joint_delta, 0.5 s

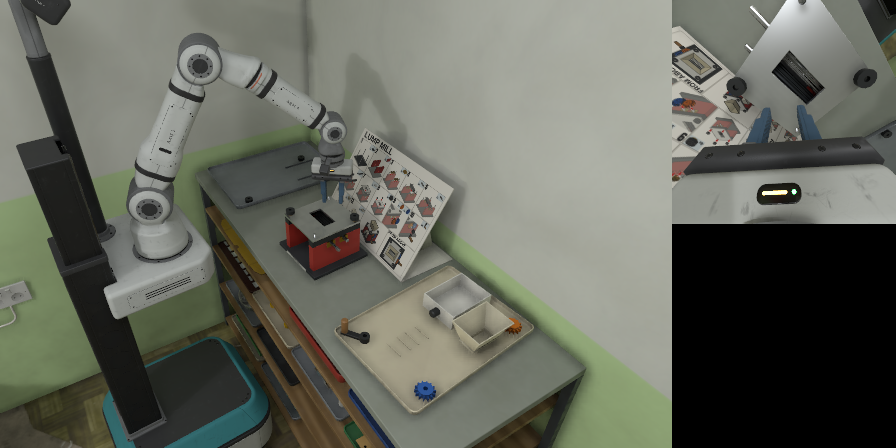R joints 22 22 108 0 50 110, 516 -187 171, 0 -1 -100, -74 67 -1, 37. Torso joints 493. Base. Camera -183 -1237 1018, 45 66 -60, 83 -56 0

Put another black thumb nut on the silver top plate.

R429450578501475133500
